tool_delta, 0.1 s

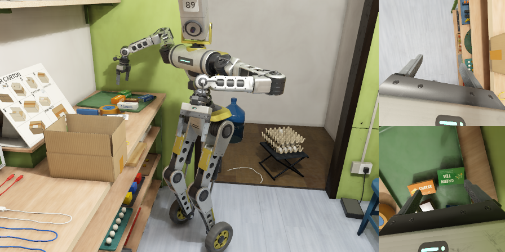R -452 544 2118, -16 98 7, 35 -1 94, 104. L 13 496 1101, -19 91 -38, -91 -1 42, 90. Base. Camera 675, 1 38 92, 100 -1 0

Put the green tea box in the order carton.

R507523520499502509500 L500500500 B500500500
